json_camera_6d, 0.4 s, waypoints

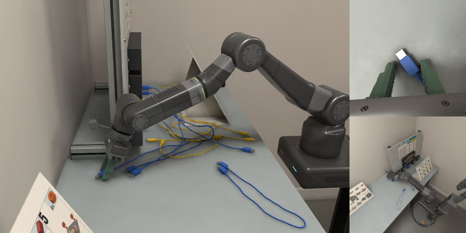R -217 173 1080, -39 88 26, -30 -39 87, 38. Base. Camera 613, 2 -92 -40
{"arm": {"position": [-0.217, 0.173, 1.080], "rotation": [-0.872, -0.263, -0.413, -0.296, -0.390, 0.872], "gripper": 0.038}, "base": [0.000, 0.000, 0.000]}

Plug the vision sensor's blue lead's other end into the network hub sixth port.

{"arm": {"position": [-0.224, 0.173, 1.081], "rotation": [-0.872, -0.263, -0.413, -0.295, -0.390, 0.872], "gripper": 0.041}, "base": [0.000, 0.000, 0.000]}
